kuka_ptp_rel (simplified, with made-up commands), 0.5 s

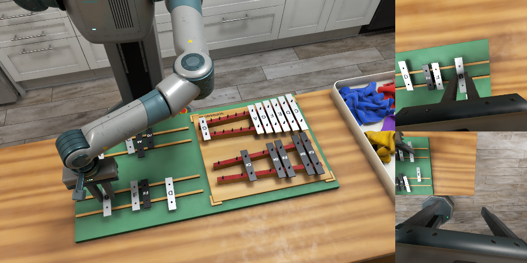R joints -16 134 28 111 132 -80 35, 480 -365 1140, 0 0 -100, 0 -100 0, 128. L joints 89 8 -92 70 89 -87 69, 694 -11 859, 0 0 -100, 14 -99 0, 21. Torso joints 630. Base. Camera 1095 259 1727, -57 1 -82, 6 100 -3

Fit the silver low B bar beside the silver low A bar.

R: PTP_REL {A1 0.02, A2 0.06, A3 -0.14, A4 -0.13, A5 0.08, A6 0.02, A7 -0.18}
L: PTP_REL {A1 3.01, A2 14.20, A3 0.62, A4 19.25, A5 2.27, A6 -1.82, A7 5.02}
L: GRIP(0.0)
